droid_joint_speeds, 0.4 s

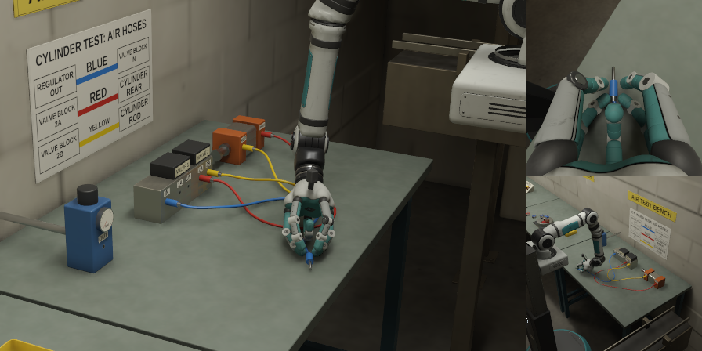R joints 2 75 99 -117 -52 151, 424 168 20, -27 71 -65, 74 -28 -62, 26, tips 0 -28 146, 27 -9 147, 9 11 146, 12 -17 93, -13 -4 146. Torso joints 912. Base. Camera -55 1714 826, 33 -87 -37, -93 -37 3

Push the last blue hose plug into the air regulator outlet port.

[0.00, 0.02, -0.02, 0.00, 0.00, -0.01, 0.83, 0.000, 0.000, 0.000, 0.000, 0.000, 0.000, 0.000, 0.000, 0.000, 0.000, 0.000, 0.000, 0.000, 0.000, 0.000, 0.000, 0.000, 0.000, 0.000]
